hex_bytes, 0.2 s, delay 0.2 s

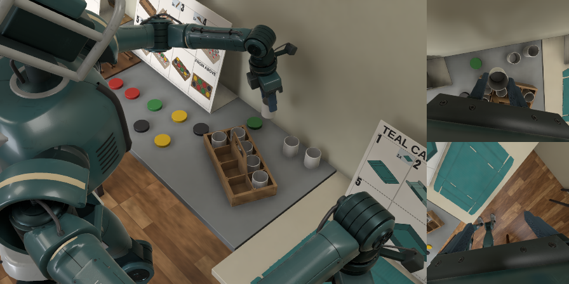R 201 781 399, 0 100 0, 8 0 -100, 110. L 157 955 1053, 19 98 6, 32 0 -95, 41. Base. Camera 1124, 1 73 69, 100 -1 0

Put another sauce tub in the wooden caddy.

80080080080080080000060688E793800800800A96800800800
